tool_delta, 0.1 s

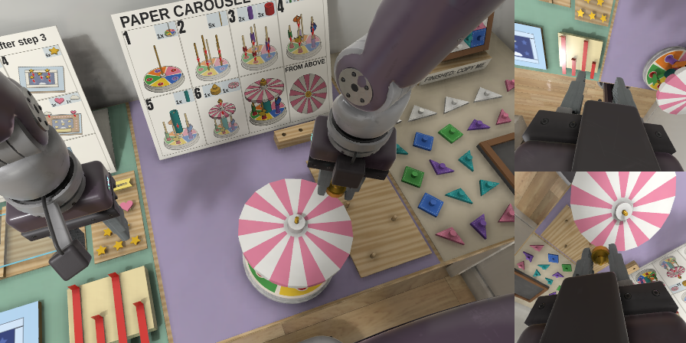R 113 454 250, 1 100 0, -98 1 21, 28. L -206 439 171, 0 100 -1, 95 0 31, 46. Base. Camera 1469, 0 86 52, 100 0 0

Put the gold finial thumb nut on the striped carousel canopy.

R525525499499501500490 L500500500 B500500500
